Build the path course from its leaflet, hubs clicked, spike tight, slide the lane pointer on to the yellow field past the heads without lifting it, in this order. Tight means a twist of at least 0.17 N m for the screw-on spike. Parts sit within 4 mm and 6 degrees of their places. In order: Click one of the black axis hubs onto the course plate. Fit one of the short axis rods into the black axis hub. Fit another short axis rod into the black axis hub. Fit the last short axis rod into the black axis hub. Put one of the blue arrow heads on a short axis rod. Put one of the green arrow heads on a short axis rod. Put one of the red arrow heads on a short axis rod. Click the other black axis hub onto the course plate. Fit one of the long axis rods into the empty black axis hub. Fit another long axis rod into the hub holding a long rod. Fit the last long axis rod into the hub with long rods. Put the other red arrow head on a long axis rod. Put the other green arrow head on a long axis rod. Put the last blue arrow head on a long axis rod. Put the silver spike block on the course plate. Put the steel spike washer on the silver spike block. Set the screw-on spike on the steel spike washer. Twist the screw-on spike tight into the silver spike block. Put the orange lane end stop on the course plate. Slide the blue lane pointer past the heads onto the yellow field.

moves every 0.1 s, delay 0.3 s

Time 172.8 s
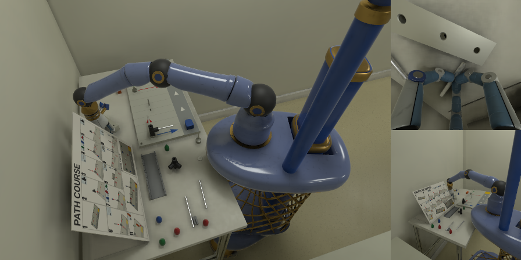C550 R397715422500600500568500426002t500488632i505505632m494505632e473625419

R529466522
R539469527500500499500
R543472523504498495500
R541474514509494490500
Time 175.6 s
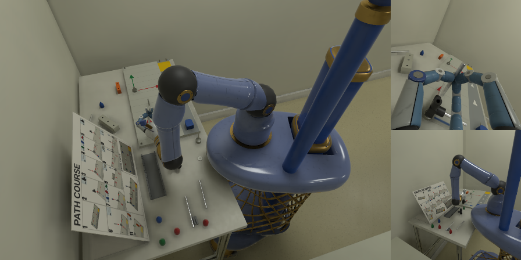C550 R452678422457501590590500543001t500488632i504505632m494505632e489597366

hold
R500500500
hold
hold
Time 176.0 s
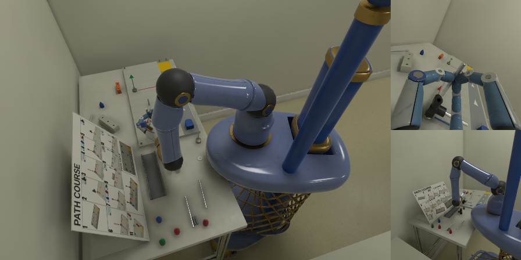C550 R452679422457500590590500543001t500488632i504505632m494505632e488598367

hold
R501501500500500501500
R501503500
R501504500501500501500
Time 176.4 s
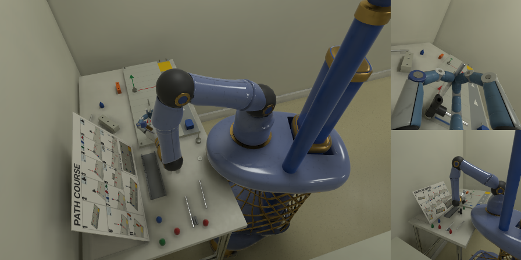C550 R452679422457500590590500543001t500488632i504505633m494505632e488598367

R501505500
R500506500
R500506500
R500505500
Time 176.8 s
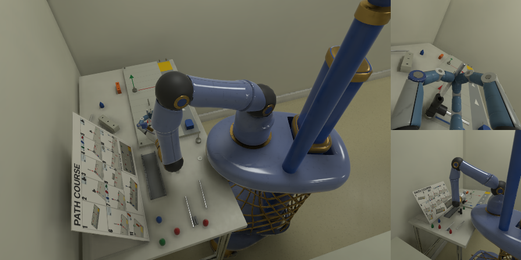C550 R453680422457499590590501543002t500488632i504505633m494505632e487600366

R500505500
R500505500
R500506500
R500505501
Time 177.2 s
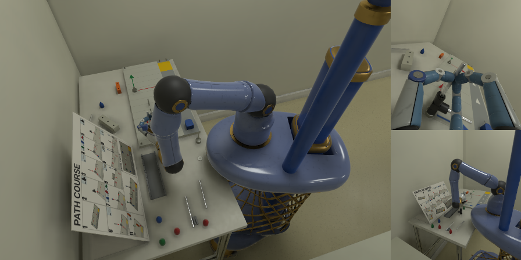C550 R453683422457498590590501543002t500488632i504505633m494505632e486603365

R500505501
R500505500
R500506500
R500506500
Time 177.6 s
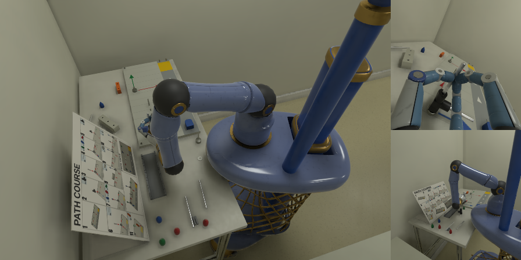C550 R453685422457499590590501543002t500488632i504505633m494505632e485605365

R500505500
R499504500
hold
R500500500
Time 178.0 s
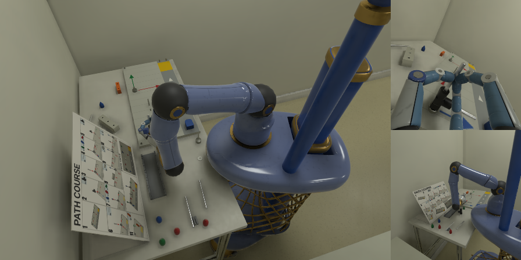C550 R453687422457498590590501543002t500488632i504505633m494505632e484607364

hold
hold
hold
hold
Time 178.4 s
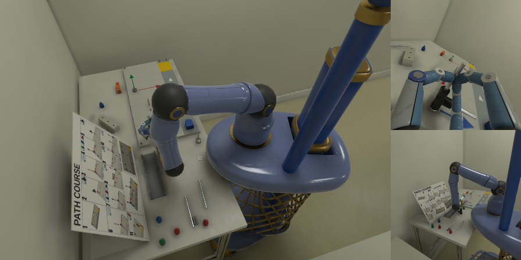C550 R453687422457499590590501543002t500488632i504505633m494505632e484607364

hold
R499500501t500517487i480486476m521486477
Rt500510492i488491486m512491486
Rt500499498i503499496m498499496
Rt500492501i512505500m489504500
Rt500492502i512505501m489504501
Rt500492502i510504502m490504502
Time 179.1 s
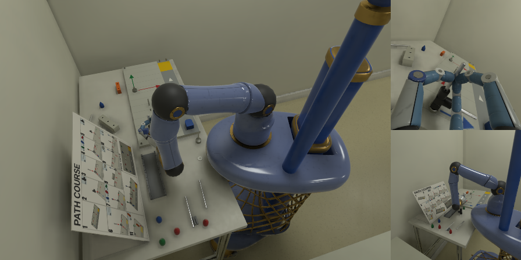C550 R453687422457499590590501543002t500488631i505505632m494505632e484607365

Rt500498500
Rm498501501
Rt500501500
hold
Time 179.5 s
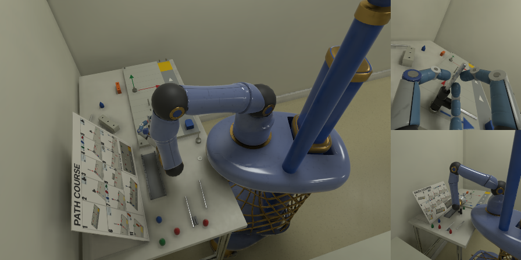C550 R453687422457499590590501543023t500479633i516510632m483509632e484607365

R501500499
R502500496
R505497491
R510491481
R513485476
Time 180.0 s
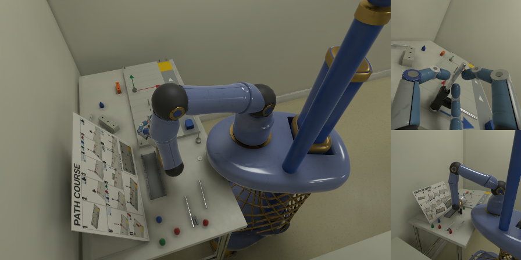C550 R453687422457499590590501543025t500480633i518510633m482510633e484607364

R511482479
R507484487500500500500
R503491493
hold
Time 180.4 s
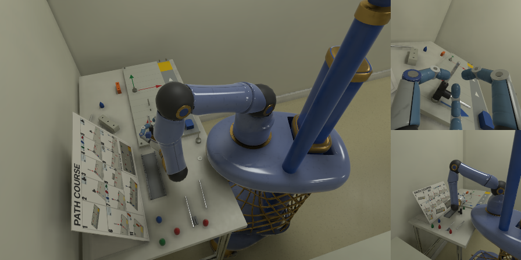C550 R457682413457499590590501543025t500480633i518510633m482510633e489602361

hold
hold
Rt500499501i500500501m500500501
Rt500490508i508505508m492505508
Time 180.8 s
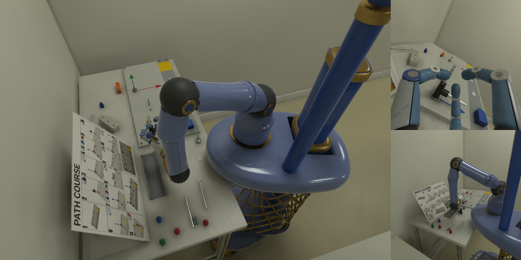C550 R458680411457499590590501543025t500480633i518510633m482510633e490599360

Rt500470516i526515516m474515516
Rt500455514i544525514m457525514
Rt500453505i543525505m457525505
Rt500467498i529517498m471517498
hold
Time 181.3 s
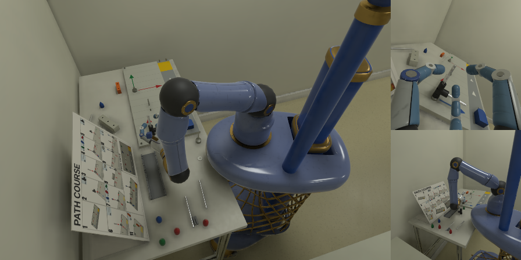C550 R458680411457499590590501543081t500451648i542524649m458524649e490600360

hold
hold
Rt500499500
R499500499t500508501i497498500m503498500
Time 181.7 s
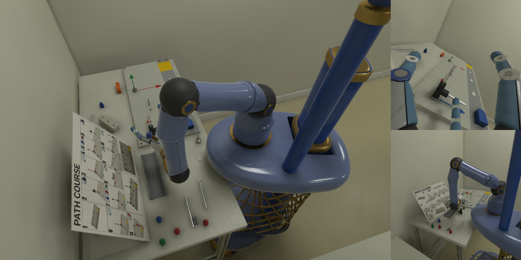C550 R458680411457499590590501543142t500419646i570540647m430540647e490600360

R498501496t500513501i492496500m508496500
R496502488498500499500t500512500i490494500m509495500
R491504473496499497500t500508499i491495499m509495499
R487506458493498494500t500505499i491495499m508495499
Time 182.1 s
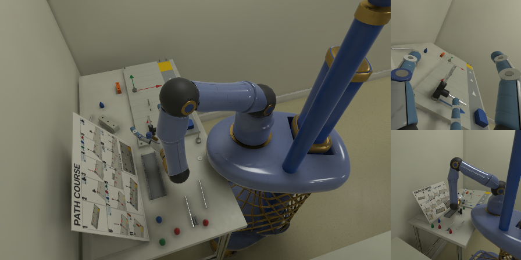C550 R458680411457499590590501543136t500426647i567538647m433538647e490600360

R486508447490497492500t500504500i491495500m509495500
R489509442488496490500t500505500i490494500m510494500
R493509439486493489500t500506500i489494500m510494500
R498509439484491487500t500507500i490494500m510494500
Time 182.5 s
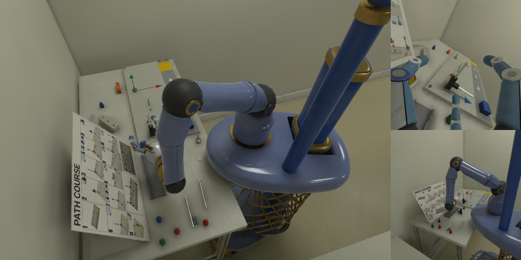C550 R453683395455511589589498545112t500435647i555532646m445532647e493598358

R504510440483489486500t500508500i490494500m510494500
R509510441483488486500t500508500i490494500m510494500e508486505
R514509441483486487500t500508500i490494500m510494500
R518509443483485487500t500508500i490494500m510494500
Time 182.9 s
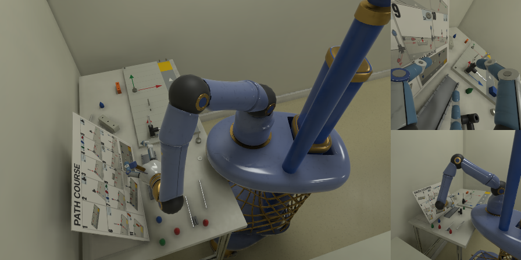C550 R451688369450537578583494556088t500443647i542525647m457525647e498593357

R525510446484485488500t500510500i496497500m505497500
R530512451486485489500t500512500i496497500m505497500
R530515458488487491500t500512500i497498500m504498500
R525518468490490493500t500501499i496498499m504498499
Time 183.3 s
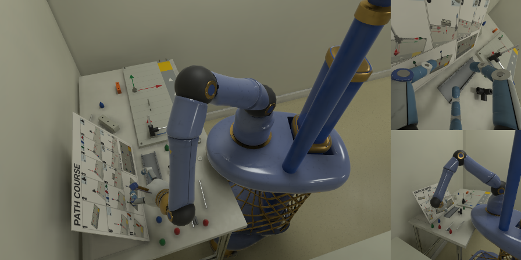C550 R458692344445562556569495573064t500454647i532518647m468518647e501588358

R515519483494494496500t500501500i499500500m501500500
R506515495497497498500t500501500m501500500
Rt500507499i494497498m506496498
R500502501t500511498i488493496m512493496
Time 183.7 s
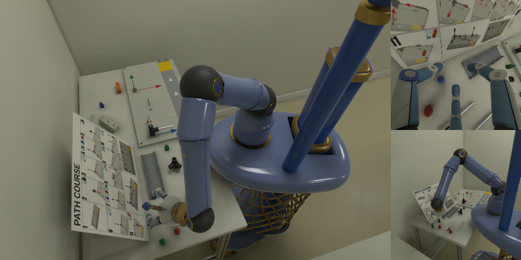C550 R468700330444573539557500582054t500461646i529516646m471517646e503589355

Rt500502500i501500500m499500500
Rt500499501i505503502
Rt500490501i497498501m503498501
Rt500491501i497498501m503498501
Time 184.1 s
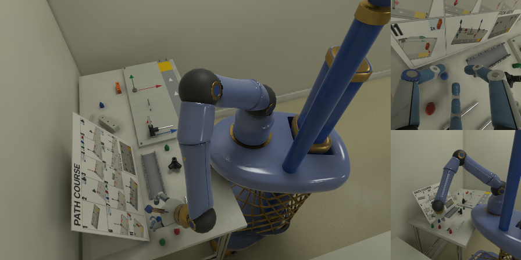C550 R468701330444574537556500583037t500470645i522512644m478512644e503589355

Ri497498501
Rt500497500i497498501m503498501
Rm503498501
Ri497498501m503498501
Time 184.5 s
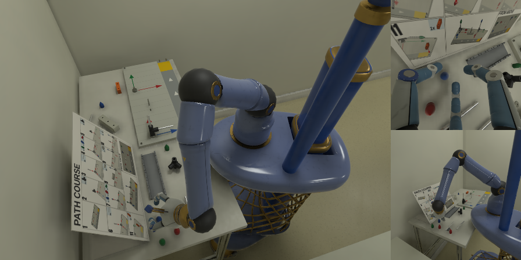C550 R468701330445574537556500583045t500460647i523513646m478513646e503589355

Ri497498501m503498501
Ri496498501m504498501
hold
Ri496498500m504498500
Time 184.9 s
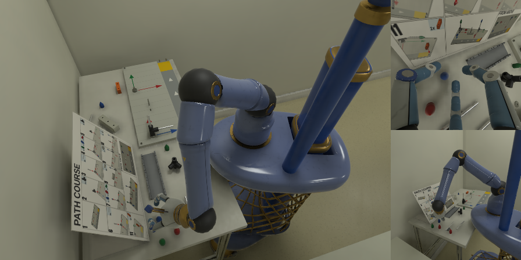C550 R468701330445574537556500583041t500459647i520511648m481511648e503589355

Ri496498500m505498500
Ri495498499m505497499
Ri495497499m505497499
R500500500i495497498m506497498
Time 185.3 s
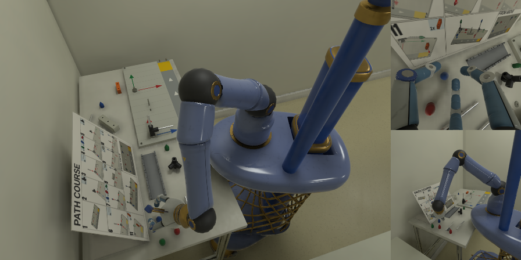C550 R468701330445574537556500583034t500459647i515509648m485508648e503589355

R501502500i495497498m506497498
R501504500i495497498m505497498
R501506499i496498499
R501506499
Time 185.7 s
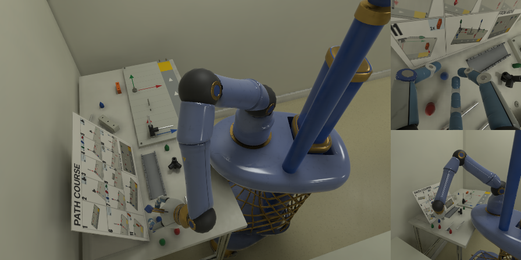C550 R468702330445574537556500583025t500459647i510505647m492505647e503590355

R502505500
R502505500
R501505500
R501505500
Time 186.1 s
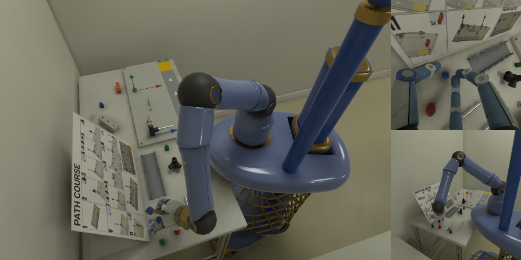C550 R469704330445574537556500583022t500459647i507504646m493503646e502591353

R501505500
R501505500
R501505500
R501506500
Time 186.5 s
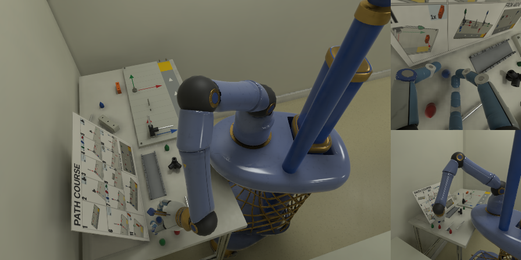C550 R469707330445574537556500583022t500459647i507504646m493503646e502593352

R501506500
R500506500
R500505500
R501505500
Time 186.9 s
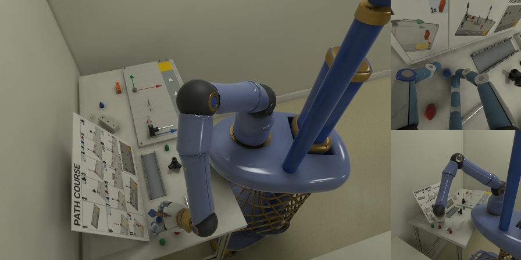C550 R469709330445574538556500583022t500459647i507504646m493503646e501595351

R501505500
R500505500
R500503500
hold
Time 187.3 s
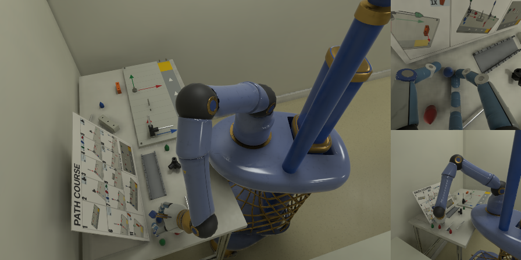C550 R470711330445574538556500583022t500459647i507504646m493503646e501596350

R500499500m501500500
hold
Rm501500500
Rm501500500
hold
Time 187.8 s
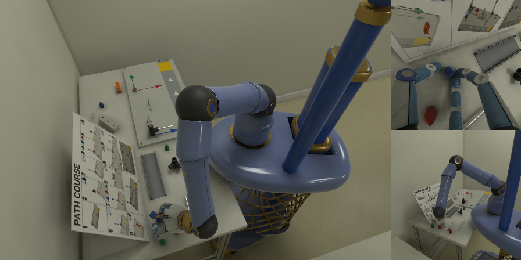C550 R470712329445574537556500583021t500459647i508504646m494503646e501597350

hold
Rt500505500i496498500m502499501
R500499500
Rt500505500
Rt500505500i496499499
Rt500505500
Rt500505500
Rt500505500
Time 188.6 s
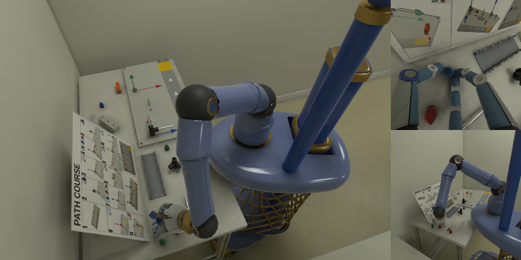C550 R470711329445574537556500583017t500464647i507503648m494502648e501596350

Rt500505500
Rt500502499i494498497m505498497
Rt500505498i489495494m510495494
Rt500508497i485493491m513493492
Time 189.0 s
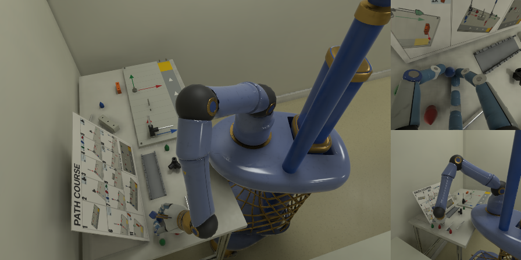C550 R470711329445574537556500583014t500470647i507503648m494502648e501596350

Rt500506498i488494493m511495494
Rt500507498i487494492m512494493
Rm513494492
hold
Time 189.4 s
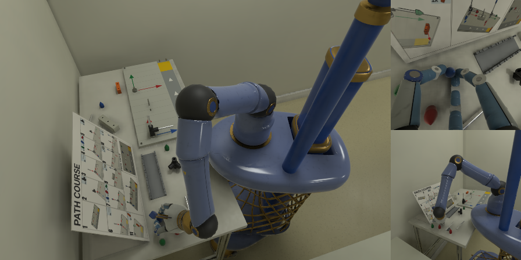C550 R470711329445574537556500583011t500471646i506502648m495502647e501596350

hold
R500495500
R500489501500502500500
R503479504498510501500
R505471507496520502500
R508471512495530504500t500508497i486493491
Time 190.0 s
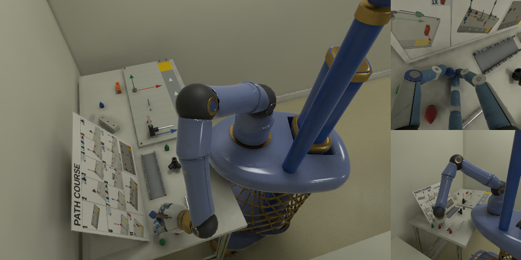C550 R470709330445574538557500582011t500471646i506502647m495501647e501595351

R510475516495538505500t500509497i484493490m515493490
R511479517495541506500t500510496i483492489m517492489
R510481516496542507500t500511496i482491488
R509482515497542509500
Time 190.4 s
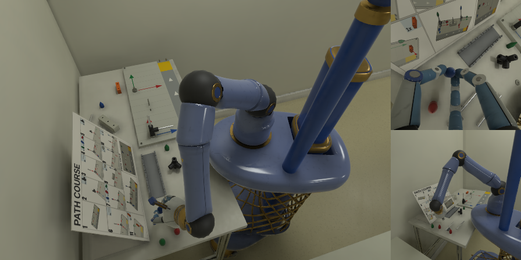C550 R473698334459575551584509554011t500471646i506502647m495501647e503589355

R509484515499543509500
R508485516500543510500
R507487516501542510500
R506488516503542510500
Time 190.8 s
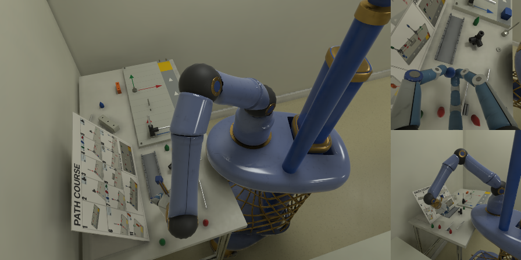C550 R478691341485575564598522497011t500472646i506502647m495501647e503587357

R506489517505542510500
R505491517506542510500
R505492518507542510500
R504493518509541509500
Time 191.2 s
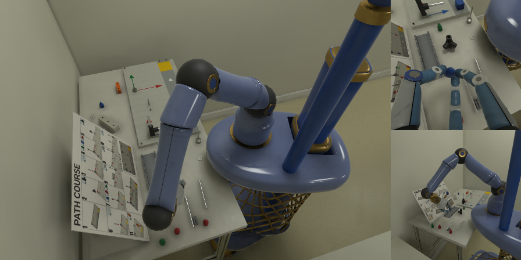C550 R482686348515573567575536444010t500472646i506502647m495501647e501587361

R504493518510541509500
R503494518511540508500
R503495519512540507500
R503496519514540506500
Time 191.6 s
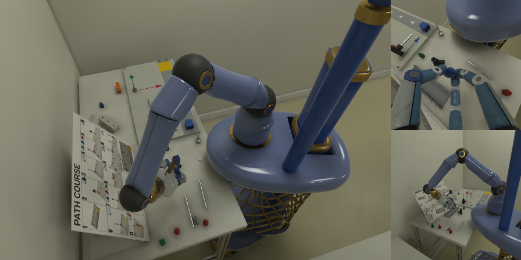C550 R485683355543569558526552419010t500472646i506502647m495501647e498586366

R503497519515540505500
R503497519515539504500
R503497519516539503500
R503498519517538502500
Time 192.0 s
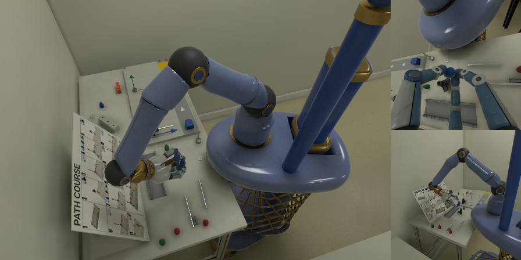C550 R487681362565565539474567431010t500472646i506502647m495501647e496585372

R502499519517538500500
R502499519517538499500
R503499520518538498500
R503499520518537496500
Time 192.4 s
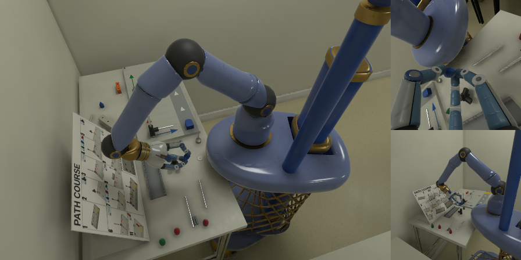C550 R489680369579561513444578473010t500472646i506502647m495501647e494584379

R502499519518537494500
R502500519518537492500
R503500519518537491500
R503500519517537490500
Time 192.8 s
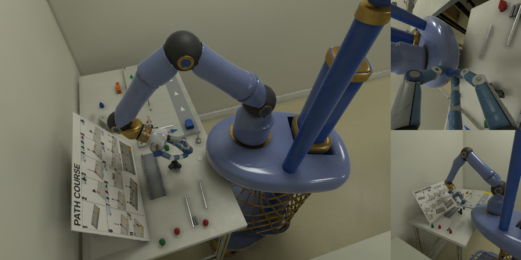C550 R490680377581556483448582525010t500472646i506502647m495501647e493583386

R503500519516536489500
R503500520515536487500
R503500520515536485500
R503501520514535484500
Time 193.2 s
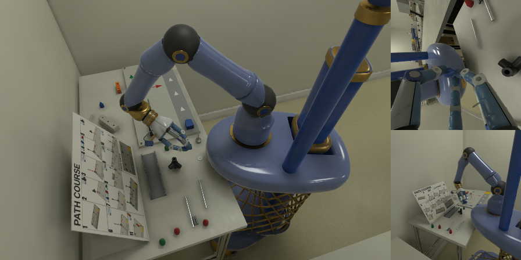C550 R491680384572552455486576564010t500472646i506502647m495501647e492583394

R503501519512535483500
R503501519511535482500
R502501520510535481500e498503514
R502501520509535481500e497504514
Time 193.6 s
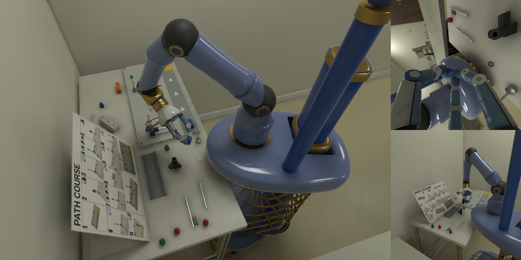C550 R492680391554549431539559571010t500472646i506502647m495501647e492583401

R502501519507535480500
R502501520505535479500
R501502520504534478500
R500503520502534478500
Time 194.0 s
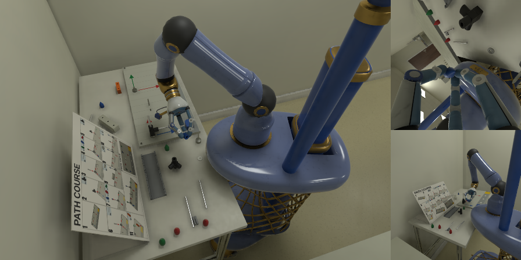C550 R492680399527546416583533545010t500472646i506502647m495501647e491585408

R500503520501534479500
R499503521499535479500
R498503520497532480500
R498502513498521487500
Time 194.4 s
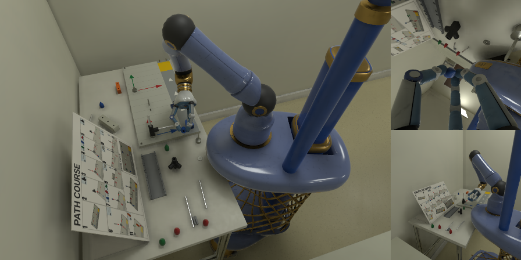C550 R492681408497545411600502497010t500472646i506502647m495501647e490587416

R499501505499508495500
R500500500t500508497i485493490m515493490
Rt500506498i487494492m513494492
R500500501500502499500
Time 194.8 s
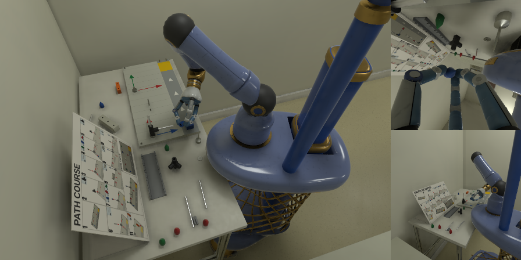C550 R491682413477545414593482467010t500472646i506502647m495501647e490589421

R498502509498514492500t500507498e497506505
R496504518495527484500e503505516
R495506523492534481500e508503525
R494507524490535481500t500508497i485493491m514494491e507504523
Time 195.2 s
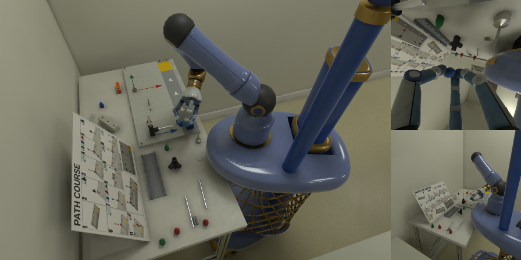C550 R490683415473545415589478460011t500471646i506502647m495501647e490590422

R493511521489533482500t500510497i484493490m516493490e500510518
R492515517490530485500t500511497i483492489m517492489e497514514
R494515510493521490500
R496512503497511495500
